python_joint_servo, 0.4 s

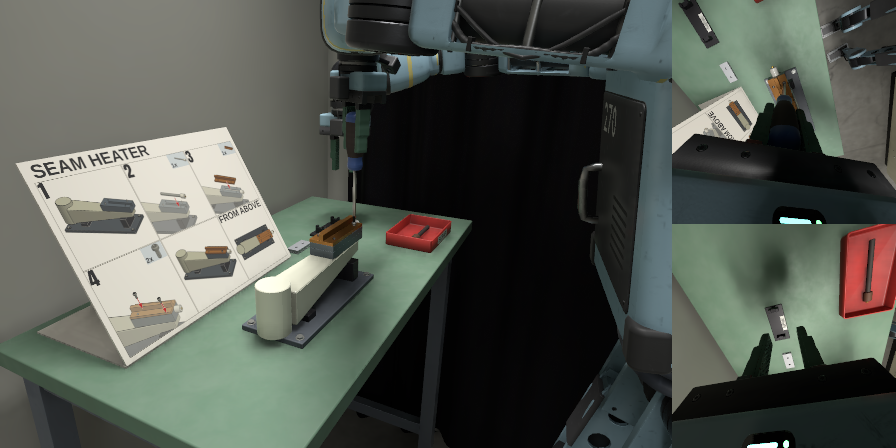R joints 100 36 -105 60 -81 80 -61, 578 -338 1009, 0 0 -100, -99 12 0, 36. L joints 103 -4 -89 65 -85 93 -60, 465 -82 1108, 1 0 -100, -76 65 -1, 29. Torso joints 520. Base. Camera 206 681 1239, 34 -88 -33, -93 -36 1
right.servo_j([1.741, 0.636, -1.837, 1.045, -1.409, 1.390, -1.067])
right.gripper.move(0.036)
left.servo_j([1.795, -0.077, -1.553, 1.142, -1.489, 1.617, -1.055])
left.gripper.move(0.029)
torso.move(0.520)
base.move(0.000, 0.000, 0.000)

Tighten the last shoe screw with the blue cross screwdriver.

right.servo_j([1.742, 0.635, -1.836, 1.044, -1.409, 1.391, -1.068])
left.servo_j([1.778, -0.090, -1.537, 1.117, -1.509, 1.624, -2.004])
left.gripper.move(0.000)
